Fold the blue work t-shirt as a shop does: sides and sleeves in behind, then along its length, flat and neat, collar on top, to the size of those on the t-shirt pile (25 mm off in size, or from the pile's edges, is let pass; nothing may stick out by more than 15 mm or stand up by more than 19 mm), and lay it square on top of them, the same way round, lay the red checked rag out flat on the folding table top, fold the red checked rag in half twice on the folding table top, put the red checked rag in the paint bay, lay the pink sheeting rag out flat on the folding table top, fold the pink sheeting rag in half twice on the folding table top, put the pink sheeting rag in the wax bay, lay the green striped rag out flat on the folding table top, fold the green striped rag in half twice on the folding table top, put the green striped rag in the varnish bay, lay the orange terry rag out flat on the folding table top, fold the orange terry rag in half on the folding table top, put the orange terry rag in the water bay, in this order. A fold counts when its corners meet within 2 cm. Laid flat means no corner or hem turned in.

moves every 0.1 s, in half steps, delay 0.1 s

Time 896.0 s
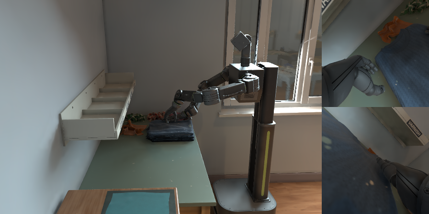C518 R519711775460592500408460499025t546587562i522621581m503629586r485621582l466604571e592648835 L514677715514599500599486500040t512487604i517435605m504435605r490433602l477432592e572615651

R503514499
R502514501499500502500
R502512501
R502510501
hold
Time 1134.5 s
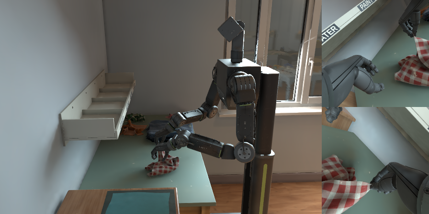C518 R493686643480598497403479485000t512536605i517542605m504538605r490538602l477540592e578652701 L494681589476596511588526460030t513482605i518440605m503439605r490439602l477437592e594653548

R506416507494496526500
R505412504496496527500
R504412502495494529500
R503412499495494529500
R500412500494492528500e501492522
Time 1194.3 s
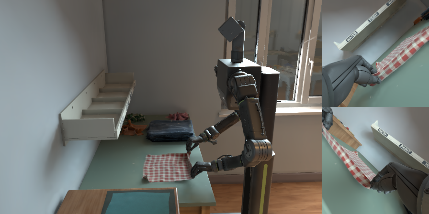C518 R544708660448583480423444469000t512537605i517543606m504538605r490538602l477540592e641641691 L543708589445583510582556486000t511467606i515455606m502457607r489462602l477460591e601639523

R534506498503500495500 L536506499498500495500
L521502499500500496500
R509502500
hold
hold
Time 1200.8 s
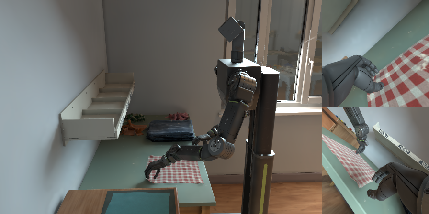C518 R554706663449584480422446469026t513520604i518558605m503559605r490559602l477561592e648634691 L481712592473596497596527508026t513480605i517441605m503442605r489441602l477439592e566647547

L482502481
L484502482e487492494
L483500483
L483500483
R500500500 L483500483t499501500
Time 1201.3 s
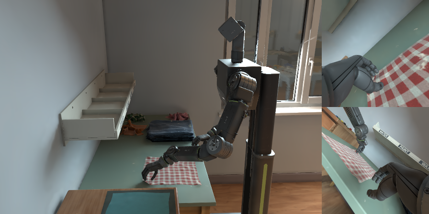C518 R554706663449584480422446469026t513520604i518558605m503559605r490559602l477561592e648634691 L478712589473596497596527508026t513479605i517441605m503442605r489441602l477439592e564646546

L483500483
L482502483
L482502483
L484500482t499501500
L489492486
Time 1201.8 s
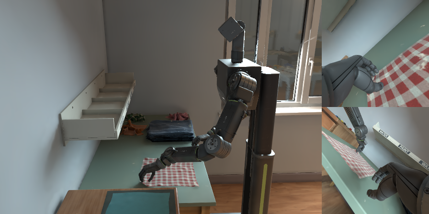C518 R554706663449584480422446469026t513520604i518558605m503559605r490559602l477561592e648634691 L474712586473596497596527508026t513479604i517441605m503442605r489441602l477439592e562645545

L493480492
L495470496
L496466498
L497466496
L497468496t501500500
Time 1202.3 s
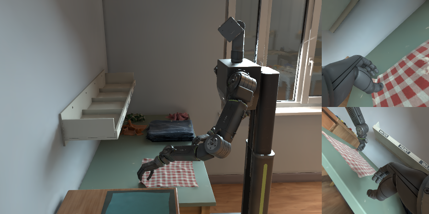C518 R554706663449584480422446469026t513520604i518558605m503559605r490559602l477561592e648634691 L473707584473596497596527508027t512480604i517441605m503442605r489441602l477439592e562643542

L499476497
hold
hold
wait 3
R499496497501502498500t500503500i500499500m500499500r500499500l500499500
R495494491501502494500t500508498i500497499m500498499 L501500498
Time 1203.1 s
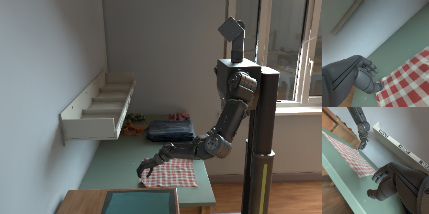C518 R554706663450584480422446469026t513520604i518558605m503559605r490559602l477560592e648634691 L472704584473596497596527508027t513480604i517441605m503442605r489441602l477439592e561642541

R490490484503504488500t500503500i500499500m500499500
R483486479506506483500t500499500
R477482474508508477500 L500502500
R474482470508510473500
R471484467509512471500 L500502500
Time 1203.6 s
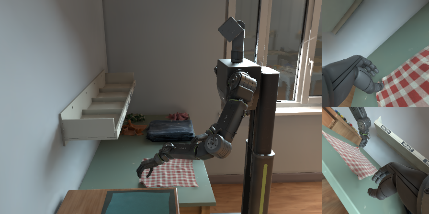C518 R551704659458590485416456470023t513522604i518557605m503558605r490558602l477560592e646635695 L472704584473596497596527508027t513480604i517441605m503442605r489441602l477439592e561642541

R470488466508512468500 L501502498
R470494464508512468500
R472500465508512468500
R472504465508512468500 L500502500
R472506465507514470500
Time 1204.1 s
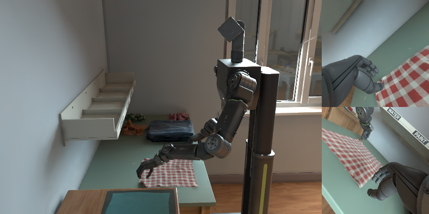C518 R545703651480598495405479477024t513521604i518557605m503558605r490558602l477560592e636643697 L472705583473596497596527508027t513480604i517441605m503442605r489441602l477439592e561643541

R470508464505514469500e443542462 L500504500
R472512465505514469500e436542468 L500506500
R474520470505510476500e435536483 L498512499
R480528477504508482500e447528486 L499516497
R487532485e463516494 L499518497
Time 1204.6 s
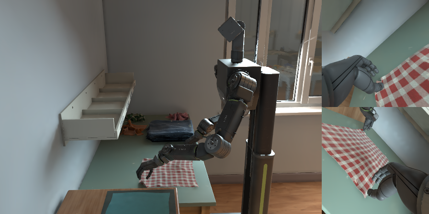C518 R540707645499600500401499485024t513521604i518557605m503558605r490558602l477560592e624651691 L471707583473596498596527508027t513480604i517441605m503442605r489441602l477439592e561643542

R494532493500502496500e475510502 L499516497
R500528496e480506510 L499514497
R500522500e482504516 L499510497
hold
hold
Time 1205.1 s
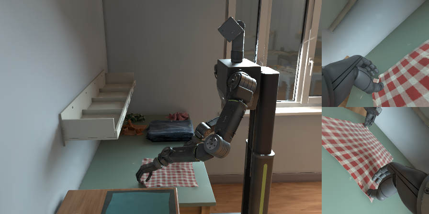C518 R539712644501600500401501486024t513521604i518557605m503558605r490558602l477560592e620652692 L471710583473596497596527508027t513480604i517441605m503442605r489441602l477439592e561644544

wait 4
L502498501
R503498499
hold
hold
R502500501
R502502501
R502506501
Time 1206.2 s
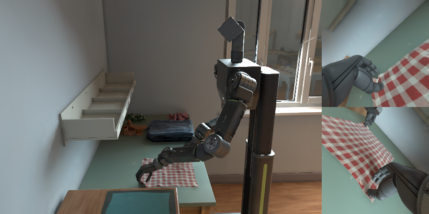C518 R539713644501600500401501486024t513521604i518557605m503558605r490558602l477560592e620652692 L471710582473596497596527508027t513480604i517441605m503442605r489441602l477439592e561644544

R502506501
R502506501
R502506501
L502498501
Ri500501500
L502498501
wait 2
Ri500501501 L499506497502498501500
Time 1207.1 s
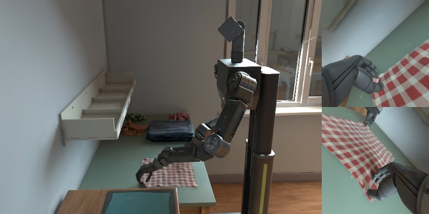C518 R539713644501600500401501486024t513521604i518557605m503557605r490558602l477560592e619652692 L471710582473596497596527508027t513480604i517441605m503442605r489441602l477439592e561644544

Rt500500501 L496514494
Rm500501501 L492514489
Ri500502501 L488508488
Ri500502500 L483502485
Ri500502500 L482502483t499500500
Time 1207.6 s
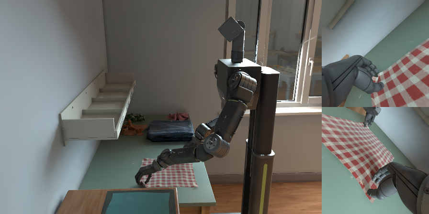C518 R539713644501600500401501486023t513522605i518557606m503558605r490558602l477560592e619652692 L469712581472596498596528509026t513480604i517441605m503442605r489441602l477439592e560644545

R502504501t500499500 L482502483
L482502483
L480504482e485490500
L481504480499500502500t498500500
R502506501 L481504480
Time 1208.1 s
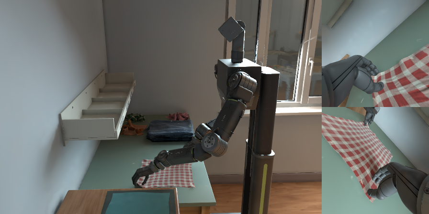C518 R539713644501600500401501486024t513522605i518558606m503558605r490558602l477560592e619652692 L465712577473596498596528509026t514480604i517441605m503442605r489441602l477439592e557642545

L479504479
Rt499498500 L479504479t497501500
L479504479t496500501
L479504479
R502504501i500499500 L479504479
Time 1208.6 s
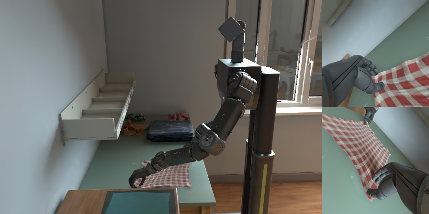C518 R539713644500600500401500486024t513522604i518559606m503558605r490558602l477560592e619652692 L461711574472596499596528509028t515482605i517441605m503442605r489441602l477439592e555641545

Rt499497500 L480506477t495498500
R502506501 L482506478t494496499
Rm500499500 L485498480t493495499
L490486484t492495498
L493474490t494496498
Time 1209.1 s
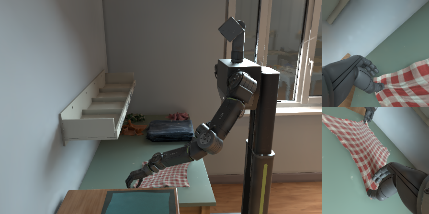C518 R539713643500600500401500486026t512519604i517557605m504558605r490558602l477560592e620652692 L458711570472596498596528509025t509479604i517441605m503442605r489441602l477439592e553639545

Rm499499500 L497466496t500499499
Rt500501500 L501464498t504501500
R504504502 L500466500t504502501
Rt500501500 L500476500
Rm500499500
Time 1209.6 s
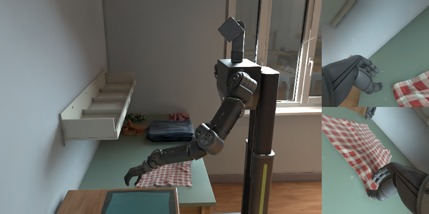C518 R539713643500600500401500486025t512520604i517557605m503558605r490558602l477560592e620652692 L457705569472596498596528509026t512480604i517441605m503442605r489441602l477439592e553637541

R501506503i501501500
Rt500501500
hold
R504504502t501502500
Rm501500500 L504496502t501497500i500502500r500501500l500501500
Ri500501500 L513492501501502498500t501492498i500504499m500502499
R502506501 L526484501499504497500t500499500i500501500m500501500
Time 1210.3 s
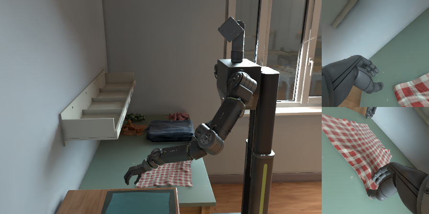C518 R539713644501600500401501486024t513520604i518557605m504557605r490558602l477560592e620652692 L458704569472596498596528509023t513477604i517443605m503442605r489441602l477440592e553637540

Rt500502500 L543478502500506496500e520486457
R502504501 L559474506501508494500t500504501e527482446
Ri499501500 L573470505500510491500
L583472508500510491500
Rm499501500 L589478508500512491500
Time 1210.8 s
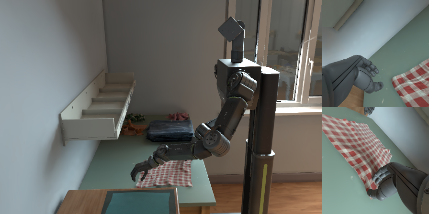C518 R539713643501600500401501486024t512521605i517558605m504557605r490558602l477560592e619652692 L470699570476597499597524503024t513479604i517442605m503443605r489442602l477440592e560634530

L591486509501510489500
Rm499501501 L591492509501510489500
Rt501502500 L592496512501510489500
L593500514499510488500e536484466
L594502517499508488500e532486469
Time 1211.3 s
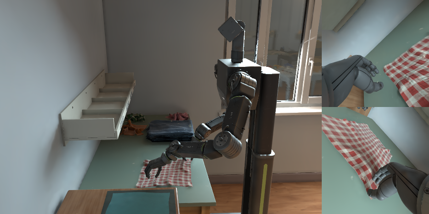C518 R539713643501600500401501486024t512521605i517558605m503557605r490558602l477560592e619652692 L488697572483598501598517496024t513479605i517442605m503443605r489442602l477440592e569631521

L593502519499508488500e531486472
R503506504i500499501m500501501 L594500517500508491500e534488474
L594498517500506491500
Ri500499500 L594498517501506489500
L594500517499506488500
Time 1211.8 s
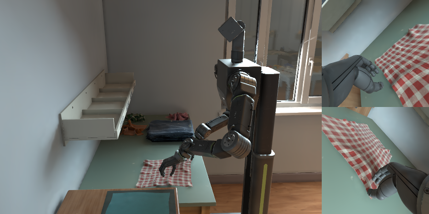C518 R539713643500600500401500486023t513522605i517558606m503557605r490558602l477560592e619652692 L508697576489599501599511492024t513479605i517442605m503443605r489442602l477440592e576629516

Ri501500499m501501500 L592506516499508488500
R502504501t501500500 L587514516499506488500
L579522515499506488500
R502506501t500499500 L568530514498504490500
L557528511499504493500
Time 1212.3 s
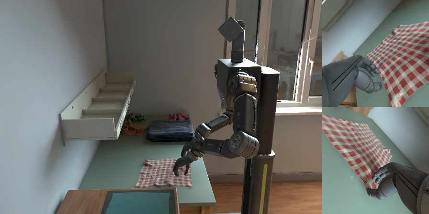C518 R539713644501600500401501486023t513522604i518558605m504558605r490558602l477560592e619652692 L526701579498600500599502487024t513479605i517442605m503443605r489442602l477440592e582628514

R502504501 L542524509499504493500e508504502
Rt500499500m499501501 L527516504e503500499
Rt500498500 L514508502
R502506501
hold
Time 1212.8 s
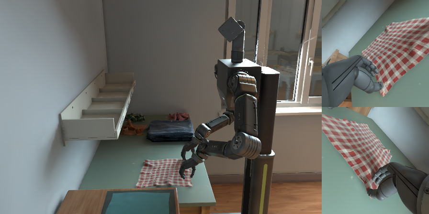C518 R539713643500600500401500486023t513522604i518558605m503557605r490558602l477560592e619652692 L531703580500600500599500485024t513479605i517442605m503443605r489442602l477440592e584629514

hold
Rt500499501
hold
Rm500502501 L501500503
hold
Rt500498500 L499500502
R501504503 L499500502
Rt500497500
hold
R503506504
hold
L503502499
Rm500502501 L505508498
L509514495
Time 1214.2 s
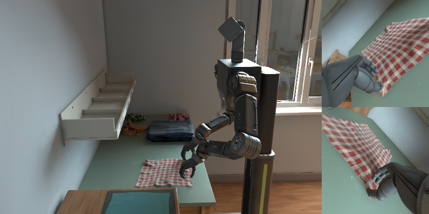C518 R539713643500600500401500486024t513521604i518558605m503557605r490558602l477560592e619652692 L531704580500600500599500485024t513479605i517442605m503443605r489442602l477440592e584629514

L510518493500498500500
L510526493
L510530493
Rm500503501 L508532497
L506530501
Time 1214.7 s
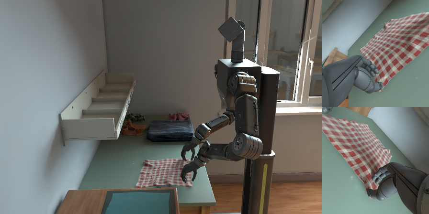C518 R539713643500600500401500486024t513521604i518558605m504558605r490558602l477560592e619652692 L533710578500600500599500486024t513479605i517442605m503443605r489442602l477440592e586630515

L504524502
Rt500503500i499500500m500500501r500496500l500496500 L502516501
Rt500508499i499497500m500498500l500495500 L500510500
Rt501513497i499495499m500496499r500496500
Rt501511497i500495499r500497500l500497500
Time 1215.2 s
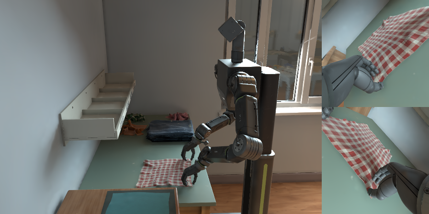C518 R539713644501600500401501486016t513527603i517555605m504556605r490554602l477555592e620652692 L533713578500600500599500486024t513479605i517442605m503443605r489442602l477440592e586632516

R502504501t500504499r500497500l500498500
Rt500498501i500500501l500498500
R502504501t499495502i500502501m500500501
R502506501r500499500l500498500
Ri500502501m500499501r500498500
Rt500497501l500498500
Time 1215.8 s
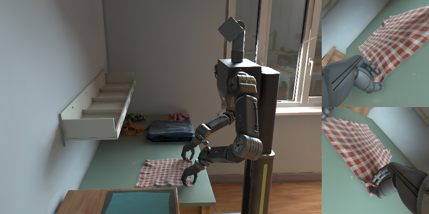C518 R539713643500600500401500486011t513529603i517552605m504553605r490549602l477551592e619652692 L533713578500600500599500486024t513479605i517442605m503443605r489442602l477440592e586632516

L501504503
R504506502 L501506503
Rr500499500 L502508501
Rt500497501
Rl500499500 L502506501i501499500m500499501
hold
L502504501
hold
Lm500498501
Li500499501
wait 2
Lt500499500i500500501m500499501r500501500
R499506502t500502500i500499500m500498500 L499506502t500495500i500505500m500504500r500506500l500505500
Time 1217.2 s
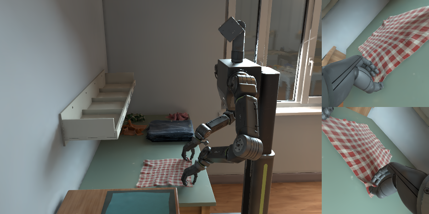C518 R539713643500600500401500486012t513528604i517553605m504553605r490548602l477550592e620652692 L533713578500600500599500486024t513479605i518443606m503443605r489442602l477440592e586632516

R496506500t500507498i500497499m500497499 L495506502i500506500m500505500
R493506501t501510497i500495499m500496499 L492506503t500495500i500507500m500505500r500506500l500505500
R491504500t501510497i500495499r500499500l500499500 L492504503t500495500i500507500m500505500r500506500l500505500
R491504500m500498500 L493504501i500507500m500505500r500506500l500505500
R491504500i500497499m500498500 L491504500t500495500i500507499m500505500r500506500l500505500
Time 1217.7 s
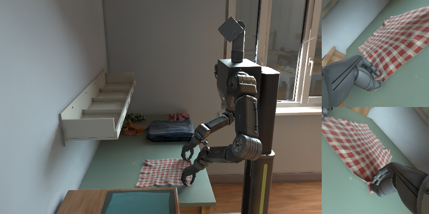C518 R537714643501600500401501486001t514535602i517548604m504549604r490548602l477549592e618653692 L531713579500600500599500486009t513473605i517452606m503451605r489452603l477449592e586633517

R491504500t500505498r500498500l500499500 L493506501t500494499i500507499m500505500r500506500l500505500
Rm500498500 Lt500493499i500507499m500505500r500506500l500505500
R496506500 L497504501t500493499i500506499m500505500r500506500l500506500
Lt500494500i500506499m500505500r500506499l500506500
R500504500 Lt500494500m500505500l500506500
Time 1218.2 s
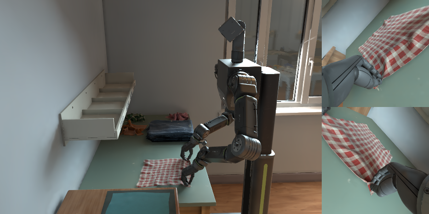C518 R536714643501600500401501486000t514535602i517548604m504548604r490546602l477548592e617653691 L531713579500600500599500486000t512469605i518459605m503457605r489460603l476456592e585633517

L500506500t500493500m500505500
Lt500491499
Rt500506498 Lt501491497i500503499m500502499
Rl500499500 Lt502484495i499506498m500504498
Lt502479493i499508496m501506497
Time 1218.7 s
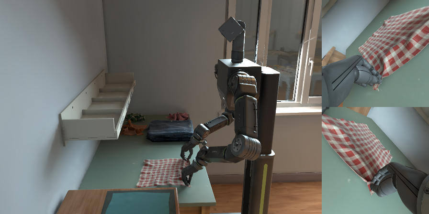C518 R536714643500600500401500486000t514535602i517548604m504548604r490546602l477548592e617653691 L531713579500600500599500486000t511465606i518460605m503461605r489462602l476460592e585633517

hold
Ri500497499
hold
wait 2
R500502500499500502500 L502500501501500503500
R502498501500500504500 L502496501500500504500
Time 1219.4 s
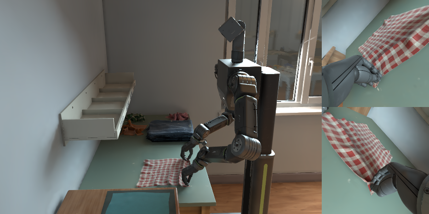C518 R536714643500600500401500486000t514535602i517548604m504548604r490546602l477547592e617653691 L531713579500600500599500486000t512462605i520460605m504462605r489462602l476460592e585633517

R504490502498500510500 L505490503502500510500
R507482503498500514500 L509482504502500514500
R514478509498500519500 L517478506502500519500
R519478511497500521500 L527478508503502521500
R525482514497500521500 L533484511503502521500
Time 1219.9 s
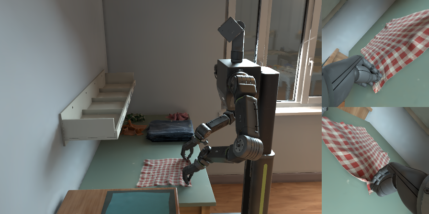C518 R537710644491600499401490486000t514536602i517549604m504548604r490546602l477547592e623651692 L532710579490600501599510486000t512461605i521460605m504462605r489462602l476460592e589632516

R525486516498500519500i500496499 L536488512502500519500
R527492517500500515500 L537494515501500516500t500502500i497498501m499497500r500496500l501496500
R527494517499500513500 L537496515501500512500
R529498518499500511500m500498499r500499500 L535498514502500510500
R531498519t500506498 L535498514501500507500t500498499i499503499m500499500
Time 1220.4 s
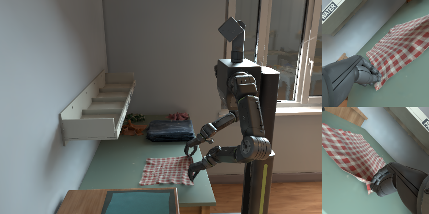C518 R542708647481598497403480486000t514536602i517548604m504548604r490546602l477547592e632646693 L539708582480598503597520486000t512464605i518456606m503459605r489459602l477457592e596633517

R531500519499500506500 L535500514t501496499
R528498520 L534500516500500504500
R522498519 L533500515t501495498i499503499
R521498516 L526500514t501496499
R516500514 L522500510
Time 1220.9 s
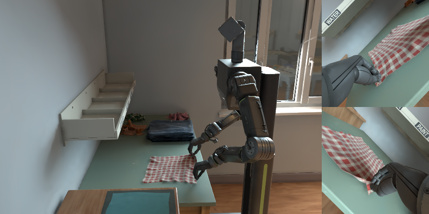C518 R547708651477597497404477486000t514536602i517549604m504548604r490545602l477547592e638642694 L546708585476597503596524486000t512463605i518457606m503459605r489458602l477456592e600634518

R513500510l500499500 L514500507t501496499i500504499m500501500
hold
Lt501497499i500503499m501500500
Lt501499499i499502499m500499500
hold
